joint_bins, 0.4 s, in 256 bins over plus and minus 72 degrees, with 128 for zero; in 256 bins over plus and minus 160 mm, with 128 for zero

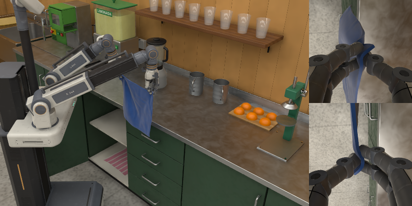R joints -10 112 244 1 -112 -34, 658 -57 1169, 0 1 -100, 71 70 1, 0, tips 0 -7 146, 12 4 148, -12 4 147. L joints -11 126 18 -11 -112 -131, 463 136 1188, 26 14 -95, 68 67 29, 0, tips 0 6 146, 12 -4 147, -12 -5 147. Torso joints 655. Camera 628 -1809 2073, 2 87 -49, 100 -2 1

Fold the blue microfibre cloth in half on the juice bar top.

123 121 137 128 138 132 0 128 128 128 128 128 128 128 128 128 127 113 143 117 128 128 0 128 128 128 128 128 128 128 128 128 128
